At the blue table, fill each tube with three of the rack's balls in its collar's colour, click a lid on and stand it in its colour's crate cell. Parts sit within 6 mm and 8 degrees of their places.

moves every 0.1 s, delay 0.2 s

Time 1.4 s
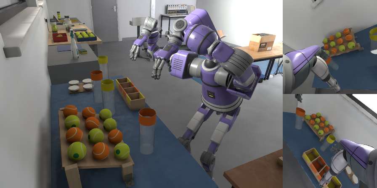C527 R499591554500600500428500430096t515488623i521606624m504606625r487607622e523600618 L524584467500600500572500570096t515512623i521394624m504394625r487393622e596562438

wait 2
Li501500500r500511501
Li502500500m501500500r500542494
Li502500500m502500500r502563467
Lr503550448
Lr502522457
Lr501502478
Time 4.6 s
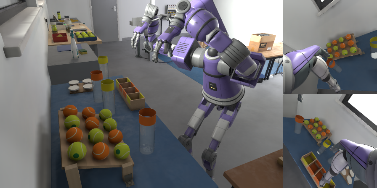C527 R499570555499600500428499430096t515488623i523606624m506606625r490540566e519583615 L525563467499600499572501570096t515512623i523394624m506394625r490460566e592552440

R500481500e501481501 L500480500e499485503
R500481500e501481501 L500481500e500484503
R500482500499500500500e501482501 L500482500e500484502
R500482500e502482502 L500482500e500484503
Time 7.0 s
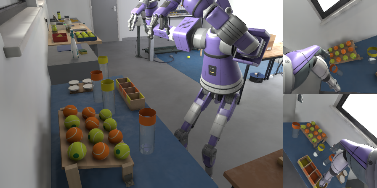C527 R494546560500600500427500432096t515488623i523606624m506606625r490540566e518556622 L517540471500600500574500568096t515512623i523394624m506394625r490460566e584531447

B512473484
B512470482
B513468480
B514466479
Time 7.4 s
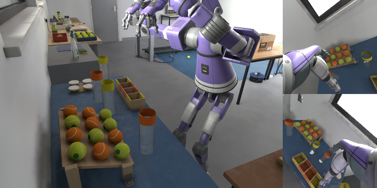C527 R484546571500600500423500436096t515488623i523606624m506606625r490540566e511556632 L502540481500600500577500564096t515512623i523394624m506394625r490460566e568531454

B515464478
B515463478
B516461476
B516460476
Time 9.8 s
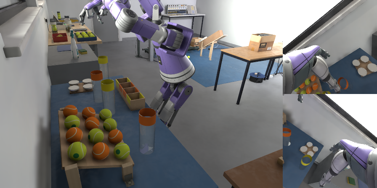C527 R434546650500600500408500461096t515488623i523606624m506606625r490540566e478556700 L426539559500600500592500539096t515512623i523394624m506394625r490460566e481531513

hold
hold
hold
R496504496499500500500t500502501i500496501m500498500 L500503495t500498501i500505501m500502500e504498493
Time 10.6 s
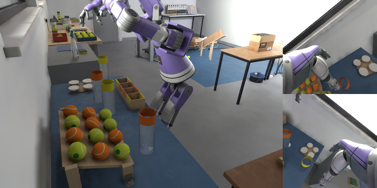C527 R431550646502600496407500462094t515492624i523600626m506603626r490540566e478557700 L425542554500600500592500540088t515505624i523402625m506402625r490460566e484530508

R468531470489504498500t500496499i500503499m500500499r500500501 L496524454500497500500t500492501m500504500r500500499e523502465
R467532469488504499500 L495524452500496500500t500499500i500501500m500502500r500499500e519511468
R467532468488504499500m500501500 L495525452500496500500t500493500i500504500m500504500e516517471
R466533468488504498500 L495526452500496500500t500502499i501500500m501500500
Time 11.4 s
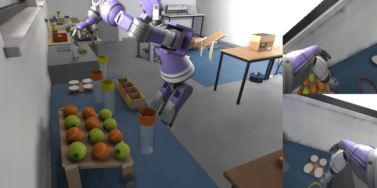C527 R404576619507593464403497474094t515492624i523601625m506601625r490540566e472555697 L421563514500600500587500549077t515499624i524407626m507407625r490459566e499540482

R493538460486505498500 L496526452500496500500
R504537460486505498500 L496525452500496500500
R514536460487505498500 L496525452500496500500
R522536461487504498500e490506492 L495525452500496501500
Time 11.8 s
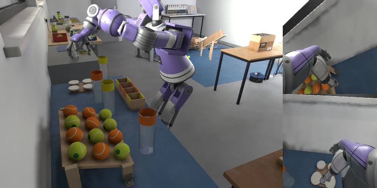C527 R400591602507584446402496482094t515492624i523601625m506601625r490540566e466554693 L419574494501600500584499554078t515499624i524407626m507407625r490460566e505548476

R526534462488504498500e487509491 L495525452499497501500e505511494
R527533463488504498500e483509486 L495525453499497500500
R528533462488504498500e478505481 L495524452500496501500
R528535463488504497500e474509475 L496529452500496500500
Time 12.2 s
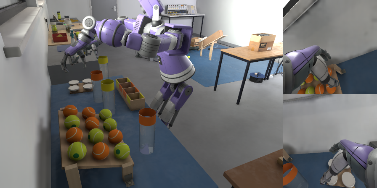C527 R410605585505573432401496488094t515492624i523601625m506601625r490540566e460557689 L417584473500600500582500558078t515499624i524407625m507406625r490460566e509553473

R527530463488504497500e473514471 L496524452499496501500
R525529465489504498500e473517469 L496522457499497501500
R522526469490503498500e475516467 L496520463500497500500
R517518478492502499500e481509472 L496514473
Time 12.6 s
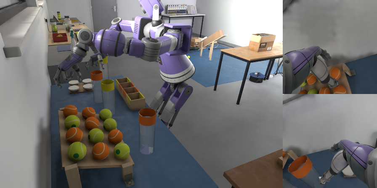C527 R422619569504561421400499494094t515492624i523601625m506601625r490540566e449562677 L415595453500600500578500562078t515499624i524407625m507406625r490460566e509558472

R510510486495502499500e488505481 L497510483
R504503494e495502492 L499503493499499501500
Re498499497
hold
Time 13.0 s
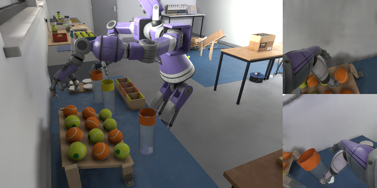C527 R427624562503555416400500497094t515492624i523601625m506601625r490540566e443565668 L414600445500600500577499564078t515499624i524407625m507406625r490460566e506560474

hold
hold
hold
R500495500
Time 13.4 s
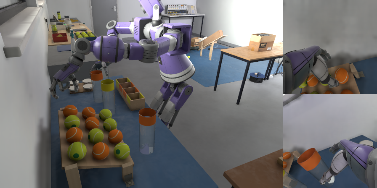C527 R427624562503555416400500497094t515492624i523601625m506601625r490540566e443565668 L414600445500600500577500564078t515499624i524407625m507406625r490460566e506560474

R500487500
R500473500
R500461501
R499452507
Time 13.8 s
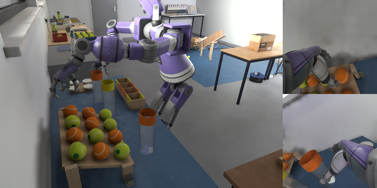C527 R427618562503555416400500497094t515492624i523601625m506601625r490540566e444561669 L414600445500600500577500564078t515499624i524407625m507406625r490460566e507560474

R497449514
R494453525 L500500500
R491458534
R490465541500500500500
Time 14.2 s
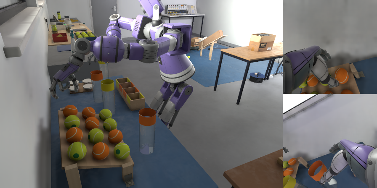C527 R425598568503555417400500497094t515492624i523601625m506601625r490540566e452550680 L414600445500600500577500564078t515499624i524407625m507406625r490460566e506560474

R490470543
R490473541
R491476537
R494484526
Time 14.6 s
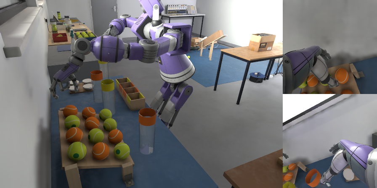C527 R421584586502555416400500497094t515492624i523601625m506601625r490540566e472558697 L414600445500600500577500564078t515499624i524407625m507406625r490460566e506560474

R497490516
R499495507
hold
hold
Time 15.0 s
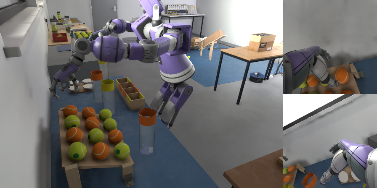C527 R419579594503555416400500497094t515492624i523601625m506601625r490540566e479567700 L414600445500600500577500564078t515499624i524407625m507406625r490460566e506560474

hold
R499501500
R499502501
R498504502500501499500
R497508504500503499500
R496511505500504499500e503510500
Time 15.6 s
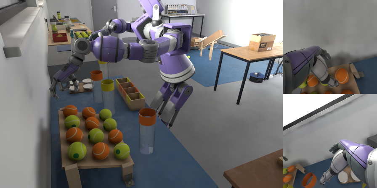C527 R419580594503555417400500497094t515492624i523601625m506601625r490540566e479567700 L414600445500600500577500564078t515499624i524407625m507406625r490460566e506560474

R495514505500504499500e503514500
R495516504500504499500e503515500
R495519502500504498500e501517498
R496520499500504498500e499519496
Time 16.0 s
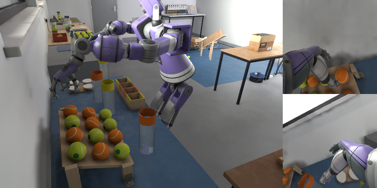C527 R417585596499555416400502502094t515492624i523601625m506601625r490540566e480572700 L414600445500600500577500564078t515499624i524407625m507406625r490460566e506560474

R497521495499504498500e497520494
R499522491499503498500e496523492
R501522487e494524490
R503521482499500499500e491523487
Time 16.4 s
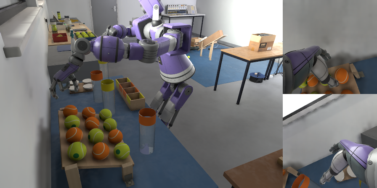C527 R415593595496554416400505508094t515492624i523601625m506601625r490540566e479581697 L414600445500600500577500564078t515499624i524407625m507406625r490460566e506560474

R505519478e489521486
R506517475500499500500e487519484
R508515472500498500500e485517483
R509513471500497501500e484514483
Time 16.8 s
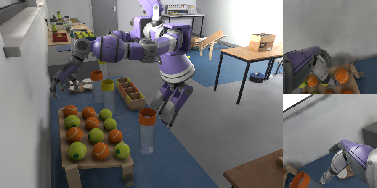C527 R417602587496553416401506508094t515492624i523601625m506601625r490540566e474590692 L414600445500600500577500564078t515499624i524407625m507406625r490460566e506560474

R510511472500496502500e485512483
R510508474501496502500e485509484
R511506475501496502500e485506484 L500499500
R510504478500496502500e487504487
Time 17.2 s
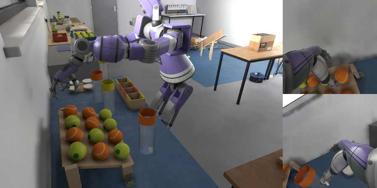C527 R421607575499554416400504503094t515492624i523601625m506601625r490540566e468595684 L414600445500600500577500564078t515499624i524407625m507406625r490460566e506560474

R508503483500496502500e490502490
R507502487501497502500e492501492
R505501492e495500494
R503501496500499500500
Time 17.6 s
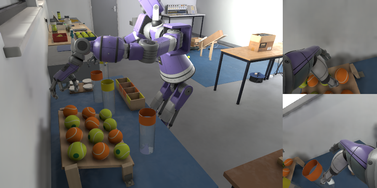C527 R425609566502554416400501498094t515492624i523601625m506601625r490540566e463597679 L414600445500600500577500564078t515499624i524407625m507406625r490460566e506560474

hold
hold
hold
R500506497 L500505500
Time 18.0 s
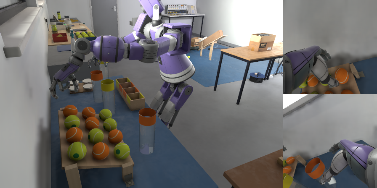C527 R426609564503555416400501497094t515492624i523601625m506601625r490540566e463597679 L414600445500600500577500564078t515499624i524407625m507406625r490460566e506560474

R501514493 L500511500
R502527488 L501521500
R503537483 L501528500
R504544476e508532476 L501534500
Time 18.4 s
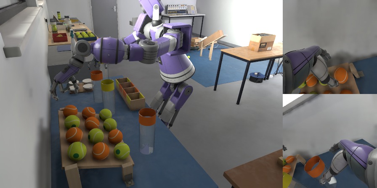C527 R426615562503555416400500497094t515492624i523601625m506601625r490540566e464601676 L414604445500600500577500564078t515499624i524407625m507406625r490460566e507562474

R504542471e508532472 L500535500
R502533470e506528470 L500532500
R502524471e504523471 L500527500
R501516477e502516477 L501520500
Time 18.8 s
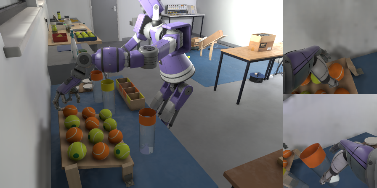C527 R427632550503555416400501496094t515492624i523601625m506601625r490540566e467614665 L414619445500600500577500564078t515499624i524407625m507406625r490460566e507569474

R500510485e502509484 L501513500
R500505493 L500506500
R501502498
hold
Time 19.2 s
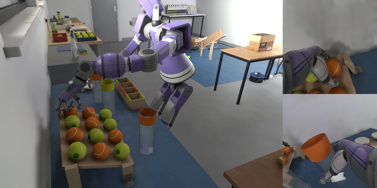C527 R428637543503555416400500497094t515492624i523601625m506601625r490540566e468619657 L414625445500600500577500564078t515499624i524407625m507406625r490460566e507571474

R500500500t500503500i500496500m500497500 Lt500495500i500502500m500503500
Rt500508500i500490500m500492500 Lt500493500i500508500m500508500
Rt500512500i500487500m500488500 Lt500493500i500512500m500512500
Rt500511500i500488500m500488500 Lt500494500i500504500m500505500
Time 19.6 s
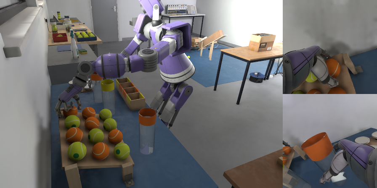C527 R428637543503555416400500497086t515496625i523596625m506598625r490540566e468619657 L414625445500600500577500564071t515496624i524410626m507410625r490460566e507571474

Rt500509500i500494500m500495500 Lt500499500i500504500m500505500
Rt500501500i500499500m501500500 Lt500487500i499505500m500504499r500500499
Rt500513500i500494500m500495499r500500499 Lt501475498i499512499m499511498r500500497
Rt501526498i499487500m500488498r500500497 Lt502464493i499516498m499515496
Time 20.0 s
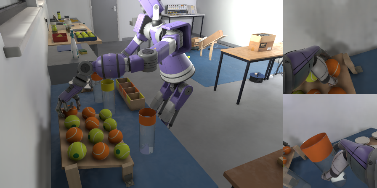C527 R428637543503555416400501497071t515503624i524588625m506589625r490540566e468619657 L414625445500600500577500564061t515493624i524416626m507416625r490460566e507571474

R500499500t502536495i499481499m499483497 Lt502467494r500500497
R500493500r500500497 Li499517498m500516497r500500497
R500485500t503535495i499480499m500482498r500500497 Lt502475496i499514499m500513498
R500471500501499501500 Lt501482498i499510499m500510499r500500497
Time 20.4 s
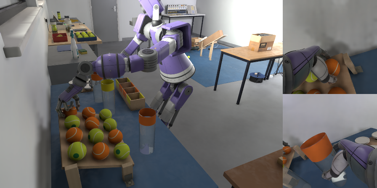C527 R428636543503555416400501497068t515505624i524588625m506588625r490540563e467619657 L414625445500600500577500564056t515488624i524417625m506417625r490460562e507571474

R500459500502499501500r500500497e479484498 Lt501487498i499507499m500507499r500499497
R499449499505497502500 Lt500491499i500505499m500505499
R499446499508495502500m499483497r500501497 Lt500493500i500504500m500504500r500499498
R500443499508494502500 L500500500t500493500i500503500m500503500r500499499
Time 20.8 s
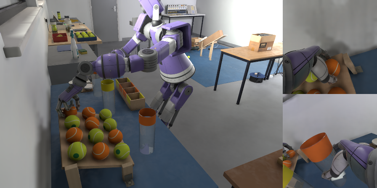C527 R428620543504558418400499495067t515505625i524587625m507588625r490540559e459613656 L414625445500600500577500564057t515490624i524417625m506418625r490459558e507571474

R500442499508495502500e467465484 Lt500491499i499504500m500504499r500499499
R500443499509495503500r500501499e468462481 Lt501486499i499507500m500507499r500499499
R499442497509494503500e470459478 Lt501481498i499509499m500509498r500499499
R496445492510494503500
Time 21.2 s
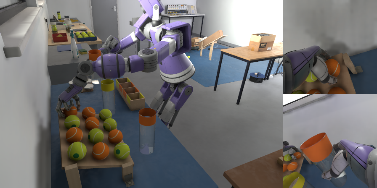C527 R428596543507568427401496487067t515505625i524587625m506588625r490541557e446599649 L414625445500600500577500564059t515491624i524417625m506417625r490458557e507571474

R491446486510494503500r500501499 Lt501481498i499510499
R485454475511493503500 Lt501482499i499509500
R479463464511493503500 L500499500t501483499i499508500m500508499
R475477456510493504500 L500494500t501484499m500507499
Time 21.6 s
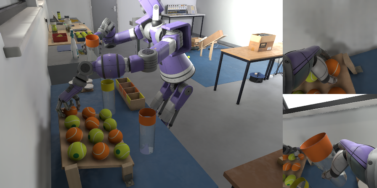C527 R424575537510578439403495477067t515505625i524587625m506588625r490543556e436581635 L414625445500600500577500564057t515490624i523418625m506418625r490457556e507571474

R472490452510494504500 L500486500t501485498
R471503451510494504500 L500473500
R472513453509494504500 L501462502501500500500
R476527461509494504500e509490464 L503456508504501503500e508480493
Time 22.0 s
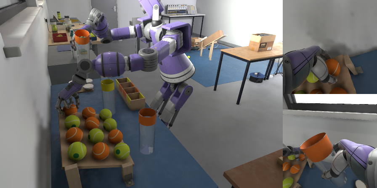C527 R413569518513588453406496466067t515505625i524587625m506588625r490543556e434568614 L414619445500600500577500564057t515490624i523418625m506418625r490457556e507569474

R481540468510494504500 L505454516507503505500t501485499i500507499r500499499
R488550479510495505500 L507459524511504508500t501486499
R493557488509495504500 L509466530514505509500
R496558495508495504500 L510473535515505510500i499507500
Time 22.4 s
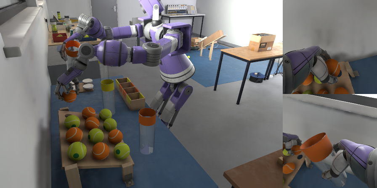C527 R405584505512594468410497457067t515505625i524587625m506588625r490543556e438567600 L416601452493599509579500562057t515490624i524418625m506418625r490457556e513562470

R499558498508495503500t504536495i498481498 L510479538515505511500t500487499m500506499
R500552499508496503500e505518496 L510487538514505510500
R501546499507496503500e505514496 L510493535513504508500e521504493
R500533499505497502500 L507497527510503506500t501486499m500507499
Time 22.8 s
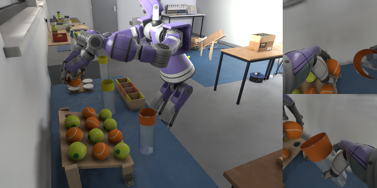C527 R404608504510598481413499450067t516505625i523587625m506587625r490543556e441576597 L420591468480593530583500556058t515490624i524417625m506417625r490456555e524564466

R500522500503498501500 L505499518506502504500
R500510500 L502501509
Rt501536494m500484497
R500500500 L500500501501501500500
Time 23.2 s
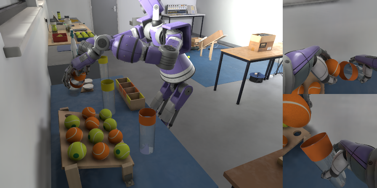C527 R405618504508599487415500447067t517505625i523587625m506587625r490543556e442579596 L422590476475589539585500553058t515490624i524417625m506417625r490456555e528565464

hold
Rt500535495
Rt500533496i499483499m500485498 L499501500
Rt500532496m500486498 L497504505500499500500
